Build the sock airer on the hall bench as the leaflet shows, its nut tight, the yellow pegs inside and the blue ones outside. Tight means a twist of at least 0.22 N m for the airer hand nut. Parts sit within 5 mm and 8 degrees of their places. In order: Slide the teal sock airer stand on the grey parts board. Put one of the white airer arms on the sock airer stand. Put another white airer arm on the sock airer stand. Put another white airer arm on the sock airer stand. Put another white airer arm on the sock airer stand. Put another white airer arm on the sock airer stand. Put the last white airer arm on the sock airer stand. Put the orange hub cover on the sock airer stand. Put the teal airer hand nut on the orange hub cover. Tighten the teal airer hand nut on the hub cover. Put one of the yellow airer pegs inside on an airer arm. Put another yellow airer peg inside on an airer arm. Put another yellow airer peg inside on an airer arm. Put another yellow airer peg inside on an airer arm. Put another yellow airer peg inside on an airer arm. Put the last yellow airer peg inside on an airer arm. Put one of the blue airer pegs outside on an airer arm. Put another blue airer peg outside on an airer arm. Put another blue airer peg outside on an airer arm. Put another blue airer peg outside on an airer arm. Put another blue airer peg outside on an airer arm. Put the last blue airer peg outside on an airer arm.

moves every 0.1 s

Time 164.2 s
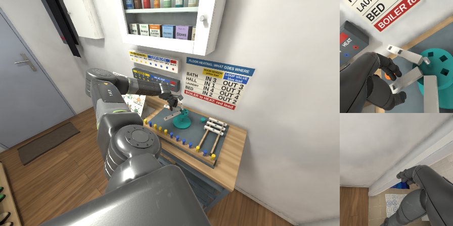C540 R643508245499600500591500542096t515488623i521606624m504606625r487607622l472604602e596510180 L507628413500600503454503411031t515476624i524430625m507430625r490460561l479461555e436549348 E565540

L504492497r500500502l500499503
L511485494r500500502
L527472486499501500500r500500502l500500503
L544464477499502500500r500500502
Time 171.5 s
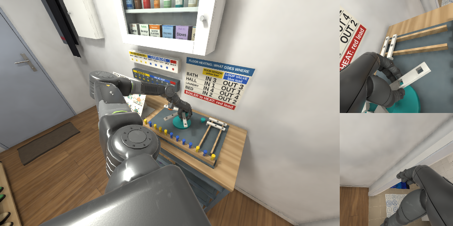C540 R643508245499600500591500542096t515488623i521606624m504606625r487607622l472604602e596510180 L525628384503600501400503499015t515469624i524439625m506439625r490458556l478459551e437552350 E565540

L500500498t500501500i500499500m500499500r500501500
Lt500501500i500498500m500498500r500501500
L500499499t500501500i500498500m500498500
Lt500502500i500498500m500498500
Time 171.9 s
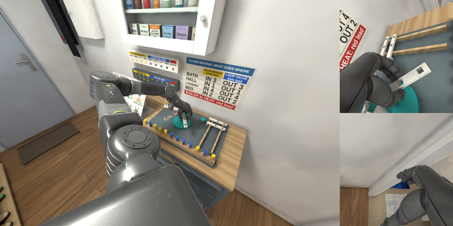C540 R643508245499600500591500542096t515488623i521606624m504606625r487607622l472604602e596510180 L525628384503600501400503499020t515471624i524436625m506436626r490459556l478459551e437552350 E565540

Lt500506500i500495500m500494500r500500501l500501501
Li500494500m500493500r500501504l500501504
Ll500501503
Lr500501506l501501506
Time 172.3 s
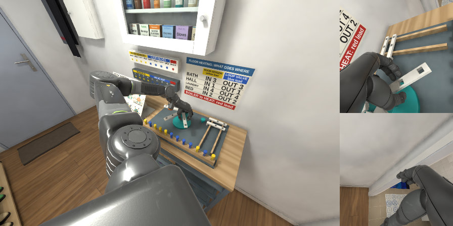C540 R643508245499600500591500542096t515488623i521606624m504606625r487607622l472604602e596510180 L525628384503600501400503499031t514476624i524430625m506430626r490460560l478460554e437552350 E565540

L500497499r500500505
L501492499r500500504l501501504
L503485499500498500500r500500502
L514480500500493500500r500500502
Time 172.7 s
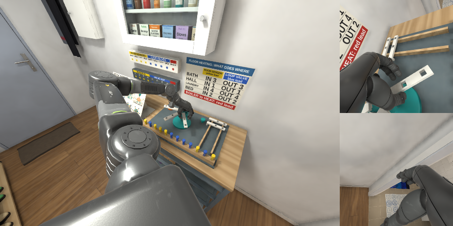C540 R643508245499600500591500542096t515488623i521606624m504606625r487607622l472604602e596510180 L526625385503600501400503497032t514477624i524430625m506429626r490460565l479461559e437552349 E565540

L527480501500487501500l500500501
L543486503499480501500
L553494504499474501500
L562501505499470501500
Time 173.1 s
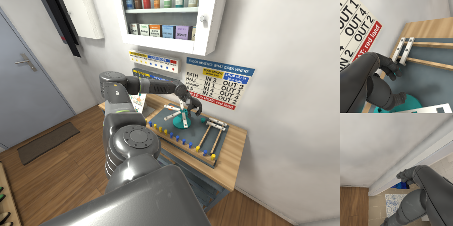C540 R643508245500600500591500542096t515488623i521606624m504606625r487607622l472604602e596510180 L542621386502600500405502470032t514477624i524430625m506429626r490460566l479461560e445554354 E565540

L566507505500468501500
L569515506500467500500
L571531507501465500500
L568544506501466501500e584534507
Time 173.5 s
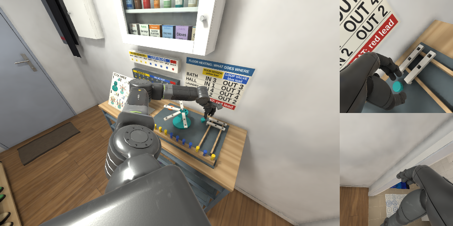C540 R643508245500600500591500542096t515488623i521606624m504606625r487607622l472604602e595510180 L568629389501600499426500432032t514477624i524430625m506429626r490460566l479461560e468565361 E565540

L555545503501473501500e573530499
L538535502501481500500e554522495
L518520500501489500500
L505508500
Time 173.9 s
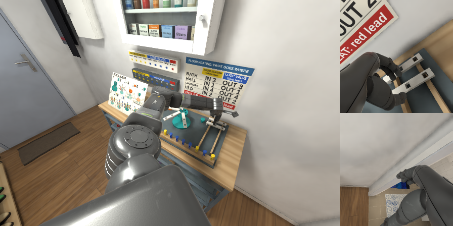C540 R643508245499600500591501542096t515488623i521606624m504606625r487607622l472604602e594510180 L581642390500600499444500417032t514477624i524430625m506429626r490460566l479461560e489574360 E565540

hold
hold
hold
L501499498
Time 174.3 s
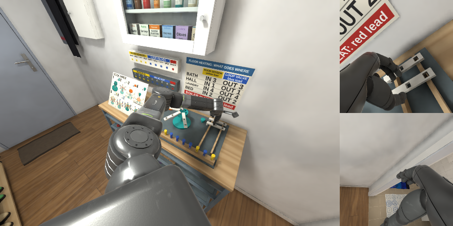C540 R643508245499600500591500542096t515488623i521606624m504606625r487607622l472604602e595509180 L581642390500600500444500417032t514477624i524430625m506429626r490460566l479461560e490574360 E565540

hold
hold
L499501498
L499506499
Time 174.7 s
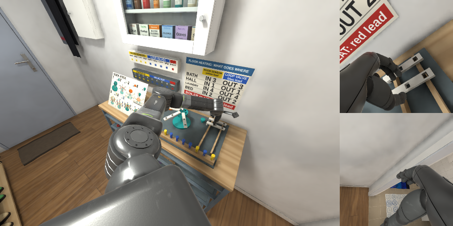C540 R643508245499600500591501542096t515488623i521606624m504606625r487607622l472604602e595510180 L581643390500600500444500417032t514477624i524430625m506429626r490460566l479461560e490574360 E565540

L499513499
L500518498
L499517498
L499511499t501497500i500502501m500503500
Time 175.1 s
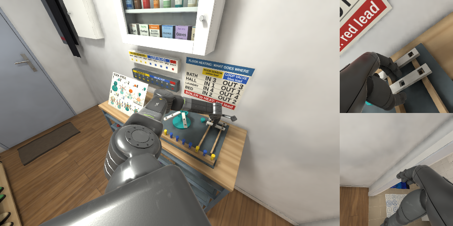C540 R643508245499600500591501542096t515488623i521606624m504606625r487607622l472604602e595510180 L581649390500600500444500417032t514477624i524430625m506430625r490460566l479461560e492577359 E565540

Lt501495500i500504501m500506500
L499503498i500505500
Lt500496500i500507500m500505500
Lt500496500i500507500m500506500
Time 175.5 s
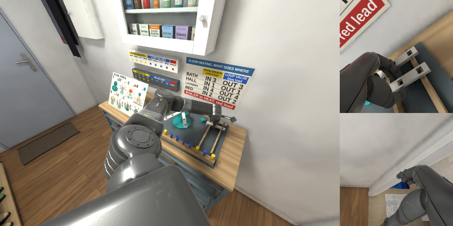C540 R643508246499600500591501542096t515488623i521606624m504606625r487607622l472604602e595510180 L581650390500600500444500417020t515471624i524436626m506436626r490460566l479461560e492577359 E565540

Lt500496500
Lt500496500i499505500m500506500
Lt500496499i499504499m500502499
L499498499t501489497i499506498m500504498r500500498l500500498
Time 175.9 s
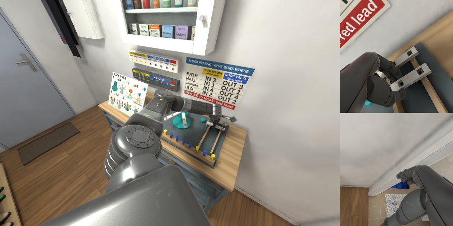C540 R643508245499600500591501542096t515488623i521606624m504606625r487607622l472604602e595510180 L581650390500600500444500417017t515471625i524440626m506439626r490460566l479461560e492577359 E565540

Lt501482494i499508496m500506496r500500497l501500497
L499498499t502482494i499508497m500507496
L498493499t502481494i498510497m499509496r500500497l501499497
L493485500t502483494r500500497
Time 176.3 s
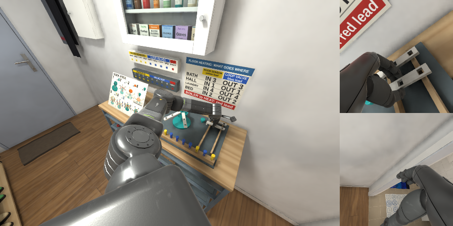C540 R643508245499600500591501542096t515488623i521606624m504606625r487607622l472604602e595510180 L581649390500600500444500417015t515469624i524439626m506439625r490460562l479460556e491577359 E565540

L479468502500499500500t502483495i498511497l500500498
L461452503500497500500r500500497l500500498
L442440506500496500500
L430439507500495500500r500499497l500499498
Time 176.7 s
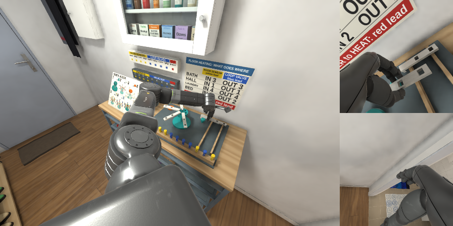C540 R643508245499600500591501542096t515488623i521606624m504606625r487607622l472604602e595509180 L565631392500600500447501415015t515470624i524440626m506440625r490460559l479460554e477569361 E565540

L428452507500495500500
L434469506499495501500
L453486504499496501500m500508497r500499498l500499498
L472496502
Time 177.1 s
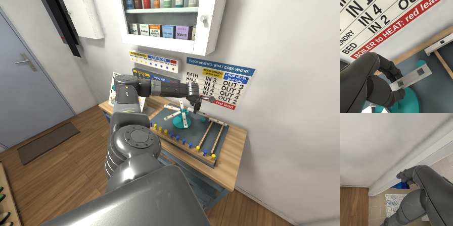C540 R643508245500600500591500542096t515488623i521606624m504606625r487607622l472604602e596510180 L543621395500600500453500412015t515470624i524440626m506440625r490459557l478459552e456559358 E565540

L488501500
Lt502481494r499499499
L499499499
hold
hold
